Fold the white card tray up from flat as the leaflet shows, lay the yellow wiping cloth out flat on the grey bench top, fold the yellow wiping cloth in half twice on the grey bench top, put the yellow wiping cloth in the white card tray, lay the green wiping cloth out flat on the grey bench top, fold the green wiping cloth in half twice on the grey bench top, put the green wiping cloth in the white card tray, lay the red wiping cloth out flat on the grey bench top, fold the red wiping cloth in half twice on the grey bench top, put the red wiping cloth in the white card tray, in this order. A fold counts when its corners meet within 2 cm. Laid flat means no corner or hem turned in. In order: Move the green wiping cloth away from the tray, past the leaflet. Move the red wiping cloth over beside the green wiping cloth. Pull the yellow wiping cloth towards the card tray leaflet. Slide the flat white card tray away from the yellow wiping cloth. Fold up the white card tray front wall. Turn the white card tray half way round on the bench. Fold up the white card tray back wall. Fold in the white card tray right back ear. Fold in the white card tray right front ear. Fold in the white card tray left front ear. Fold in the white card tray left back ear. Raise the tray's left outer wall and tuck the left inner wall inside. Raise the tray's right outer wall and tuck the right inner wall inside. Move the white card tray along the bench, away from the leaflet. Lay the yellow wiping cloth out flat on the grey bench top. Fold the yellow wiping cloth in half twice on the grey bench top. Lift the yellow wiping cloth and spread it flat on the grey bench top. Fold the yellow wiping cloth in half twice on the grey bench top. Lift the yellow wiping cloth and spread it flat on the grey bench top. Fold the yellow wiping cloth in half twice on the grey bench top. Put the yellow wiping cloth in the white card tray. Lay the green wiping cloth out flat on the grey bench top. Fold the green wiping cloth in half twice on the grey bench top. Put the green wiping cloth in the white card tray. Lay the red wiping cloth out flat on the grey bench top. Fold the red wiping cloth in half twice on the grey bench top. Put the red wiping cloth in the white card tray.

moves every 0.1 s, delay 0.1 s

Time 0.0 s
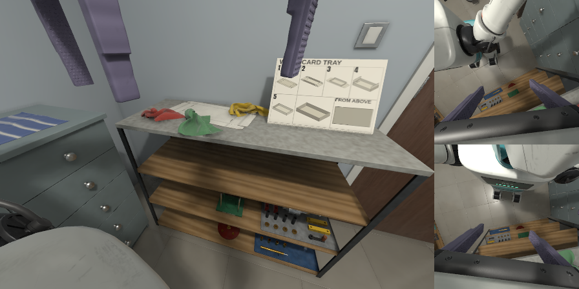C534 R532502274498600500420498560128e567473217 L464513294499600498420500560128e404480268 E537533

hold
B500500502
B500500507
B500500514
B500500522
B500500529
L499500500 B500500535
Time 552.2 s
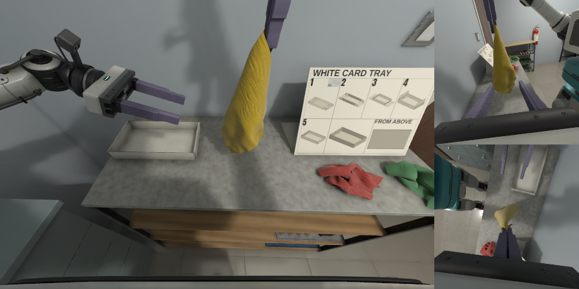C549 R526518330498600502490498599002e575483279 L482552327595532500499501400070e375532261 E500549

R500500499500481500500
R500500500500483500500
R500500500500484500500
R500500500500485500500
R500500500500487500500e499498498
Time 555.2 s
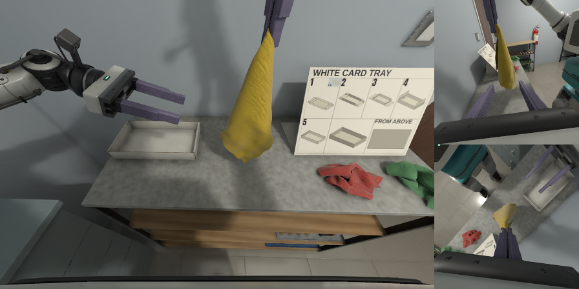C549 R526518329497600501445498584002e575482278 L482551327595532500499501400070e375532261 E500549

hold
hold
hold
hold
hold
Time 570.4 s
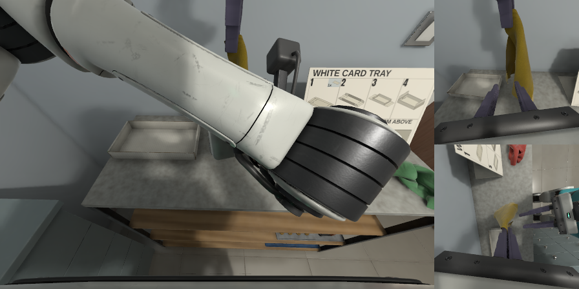C549 R509521333501600497475498403002e551479275 L503555319479552582597501524045e454500290 E500549

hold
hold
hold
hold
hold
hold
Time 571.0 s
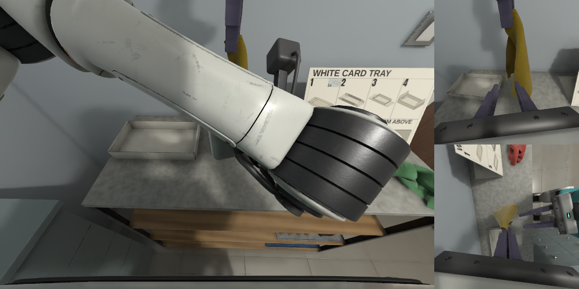C549 R509521333501600497475498403002e551479275 L503555319479552582597501524045e454500290 E500549

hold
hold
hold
L495507508e495494498
L491514517500500500495e491490496
L490516520e491490496
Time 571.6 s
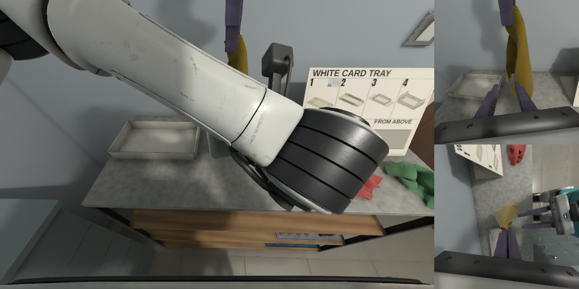C549 R509521333501600497475498403002e551479276 L501557321478552583597501525045e453499290 E500549

L491515519e492492497
L493514519500500500505
L495514520500500500490
L496512517500500500496
L498508513
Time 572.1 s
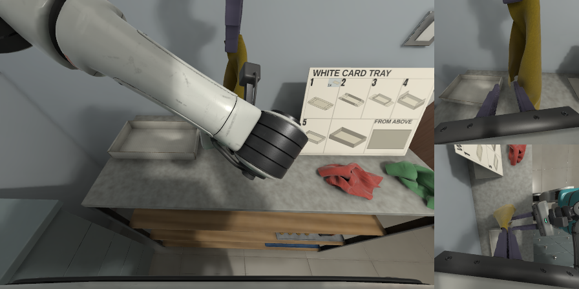C549 R509521333501600498475498403002e551479275 L498565331478552582597502525040e450498290 E500549

L499503506
L500501502500500500506
L500500500
L500500499500500500464
hold
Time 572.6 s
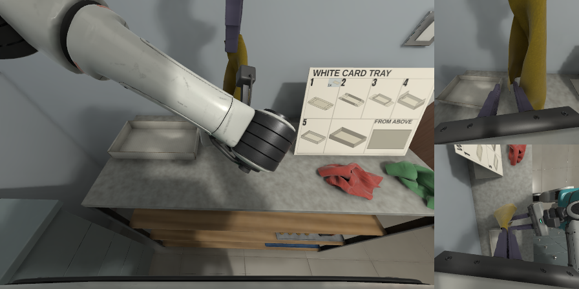C549 R509521333501600497475498403002e551479275 L497567334478552583597501525036e449499290 E500549

L500500500
hold
hold
hold
hold
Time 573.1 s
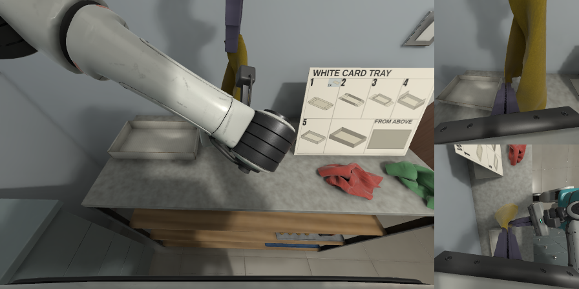C549 R509521333501600497475498403002e551479275 L497567334478552583597501525002e449499290 E500549

hold
hold
hold
hold
hold
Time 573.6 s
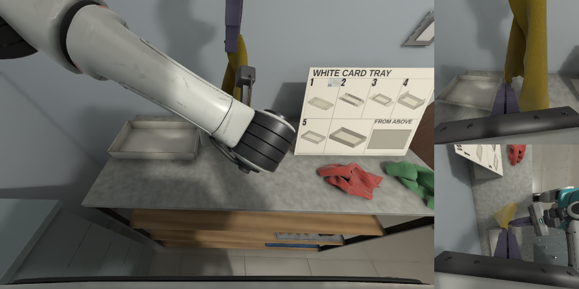C549 R509521333501600497475498403002e551479275 L497567334478552583597501525002e449499290 E500549

hold
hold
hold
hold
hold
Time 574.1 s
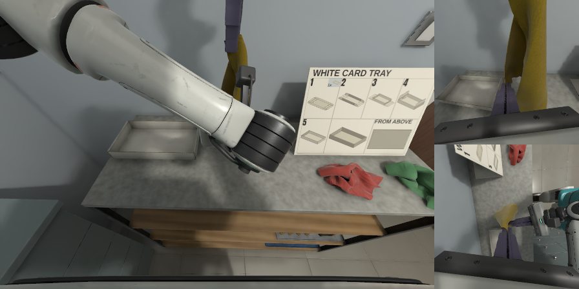C549 R509521333501600497475498403002e551479275 L497567334478552583597501525002e449499290 E500549

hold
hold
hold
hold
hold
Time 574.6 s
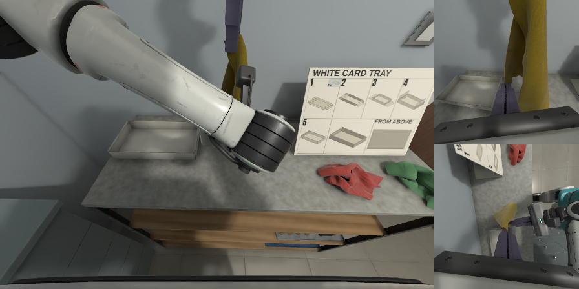C549 R509521333501600497475498403002e551479275 L497567334478552583597501525002e449499290 E500549

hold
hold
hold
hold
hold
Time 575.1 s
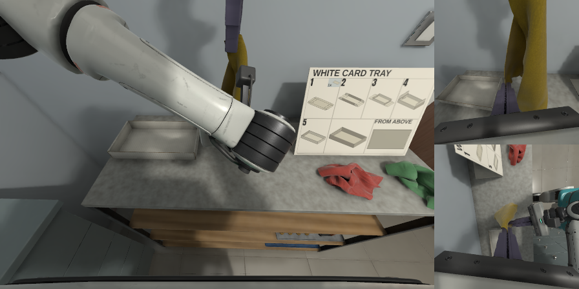C549 R509521333501600497475498403002e551479275 L497567334478552583597501525002e449499290 E500549

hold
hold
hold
R501500500500492500500 L500499500500504500500
R501500500500484500500 L499499500500509500500
R501500500500482500500 L498498500500510500500
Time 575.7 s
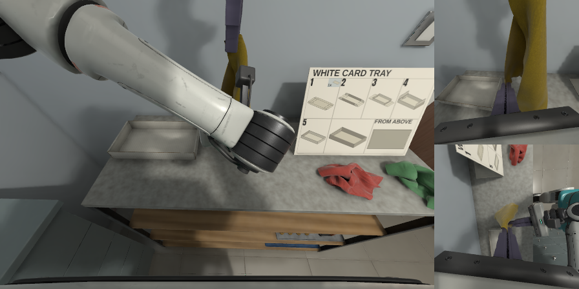C549 R509521333501600498480498402002e551479276 L497567334480552583597501523002e448499290 E500549

R501500500500482500500 L498497500499510500500
R502500499500481500500 L499497500499510500500e480493496
R503500499500481500500 L500498500500510500500
R503500499500481500500 L499499500500510500500
R503501499500482500500 L499498500500510500500
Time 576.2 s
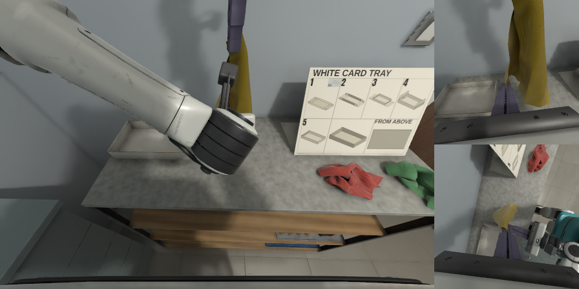C549 R510521333501600498515498401002e553479276 L497565335496552585600501504002e437496289 E500549

R502501499500482500500 L499498500500510499500
R502501499500481500500 L499498500500510499500
R503501499500481500500 L499499499500510500500
R503501498500481500500 L500499499500510500500
R504500498500482500500 L501499500500510500500
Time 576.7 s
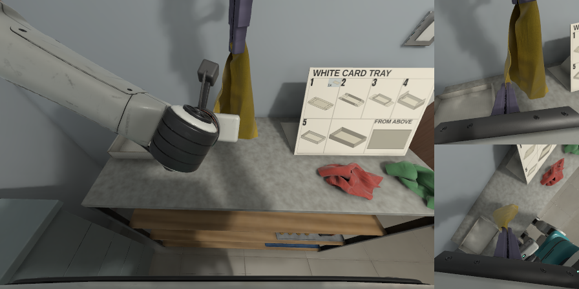C549 R512522332502600499548498412002e556479277 L497564335512552584599501485002e425496287 E500549

R504500499500482500500 L500499500500510500500e480499493
R503501499500481500500 L500498499499510500500
R504501499500481500500 L500498499499511501500
R504500499500482500500 L500499499499512501500
R504501498500482500500 L500499499499512501500
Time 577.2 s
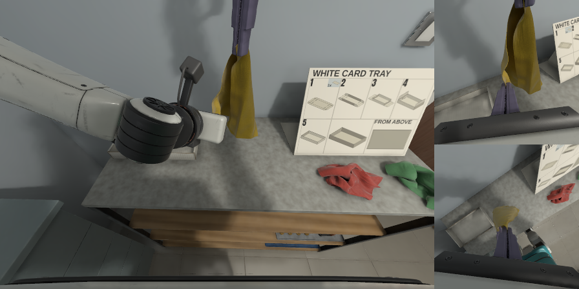C549 R514522332502600500576498435002e560479277 L498564335528553580594501466002e413497283 E500549

R504501498500481500500 L500499499499511501500
R505501498500481500500 L500499498499511501500
R506502498500482500500e506499498 L500499498498512500500e480501487
R505502498500482500500 L499499498498512500500
R505501498500481500500 L499499498499512501500
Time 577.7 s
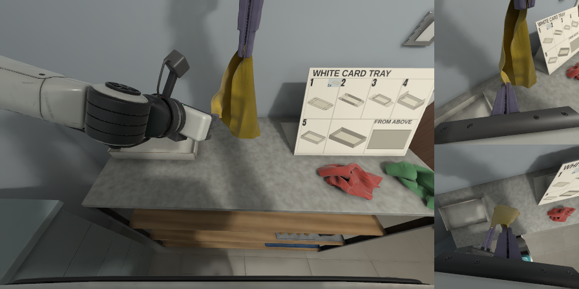C549 R517523331502600500594498465002e564479277 L499564335544555571584502446002e401498277 E500549

R506500498500481500500 L500499498499511501500
R507501497500482500500 L500499499499511501500
R507502497500482500500 L500499498498511501500
R506502497500481500500 L500499498498512501500
R506502497500481500500 L500499498499512501500e495496492
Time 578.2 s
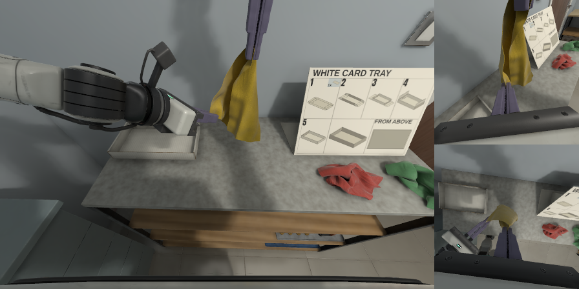C549 R520523330502600502600498499002e569480277 L500563334557558558571502429002e395497271 E500549

R507502497500482500500 L500499498499511501500e495499494
R507502497500482500500 L499499497499511502500e497498495
R507502497499482500500 L499498498499511503500e497500497
R508502497499481500500 L499498498499512504500
R508503497500481500500 L499498497498512504500
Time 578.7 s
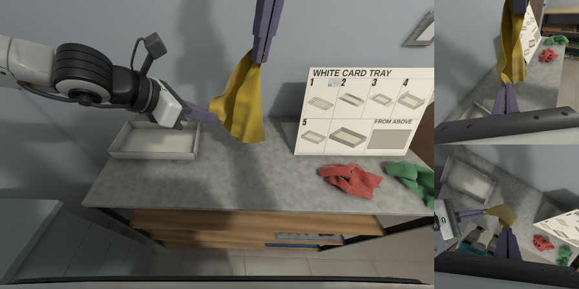C549 R524524329501600502594498534002e574481278 L500562333566561544554502416002e392496268 E500549

R508503496500482500500 L499496495498512504500
R508503496500482500500 L498496494499512504500
R509503496500481500500 L498496495499512504500
R508504496500481500500 L498495495498512505500
R509504496500482500500 L498494495498512505500
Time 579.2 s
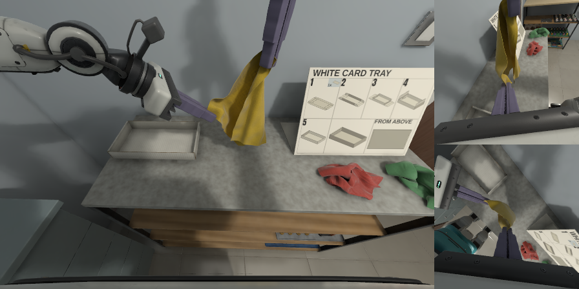C549 R528526327500600503576498565002e581483278 L500560331569567527535502406002e389504270 E500549

R509504496500481500500 L499494495499512504500
R509504496500481500500e510502498 L499495495499512504500
R509505495499482499500 L498494494499512505500
R508504495499483500500 L498494494498511504500
R505502497500489500500 L499496497499506502500
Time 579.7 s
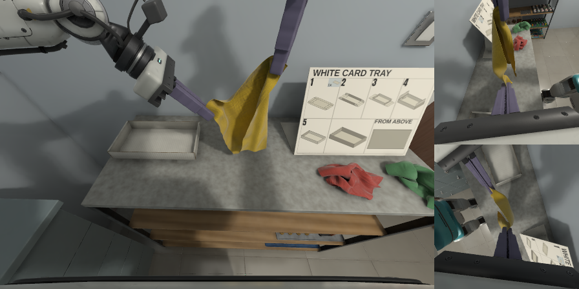C549 R533528325500600502549498587002e587485277 L500557327567573510513502401002e392507274 E500549

L500499499500502501500
hold
L500500500
hold
R501501500500499500500 L500499500
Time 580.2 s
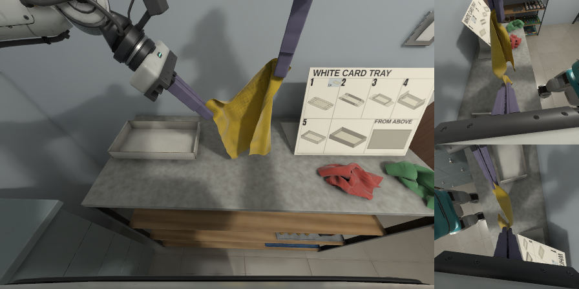C549 R534529324500600502540498592002e589486277 L500556326566575505507501400002e393507275 E500549

R506504496500495502500 L498492497500501505500
R513507491501489503500 L497484493500503511500
R518508489501487504500 L497480490500504514500
R517508489500486504500 L497481490499504515500
R513507491500486504500 L496484493499504514500
